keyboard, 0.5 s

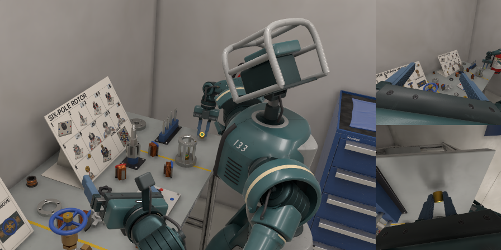R 147 909 1554, -10 96 -27, 98 5 -19, 23. L -99 502 637, -48 7 87, 85 27 45, 110. Base. Camera 948, 4 49 87, 100 -9 0

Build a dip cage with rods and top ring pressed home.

R> d1 f8 w2 k18 e3 j3 x23
